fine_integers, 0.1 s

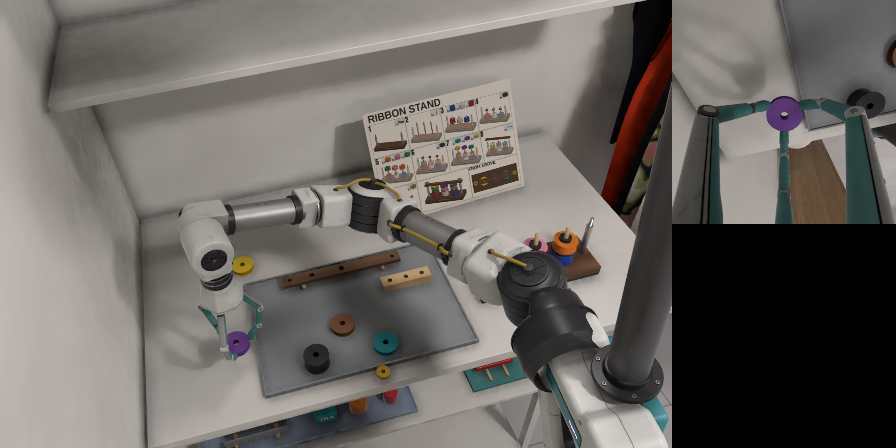R 599 -376 91, 1 0 -100, -78 63 -1, 48, tips 0 -30 198, 27 16 199, -27 16 199. Base. Camera 422 380 1133, -5 -71 -70, -99 14 -7
59904,-37633,9147,-13480,28252,-128,4846,0,-2967,19812,2675,1581,19861,-2685,1579,19868,0,0,0

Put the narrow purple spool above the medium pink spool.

53607,-37967,12210,-13414,28370,-23,3343,0,-1266,19411,325,232,19160,-335,178,19167,-4,2,1
